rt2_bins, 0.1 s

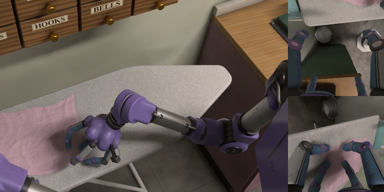R 627 -225 913, 58 21 -79, 76 -48 43, 59, tips 0 -39 178, 40 0 179, 0 40 179, -40 0 179. L 763 62 1087, 0 0 -100, -38 -92 0, 195, tips 0 110 179, 110 0 179, 0 -110 179, -110 0 179. Camera 521 398 2136, -7 -58 -81, -100 -1 9

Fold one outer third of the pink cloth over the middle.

0 128 127 128 128 128 128 188 128 130 128 126 128 128 128 126 128 130 128 128 128 128 128 128 128 128 0 128 128 128 128 128 128 128 128 128 128 128 128
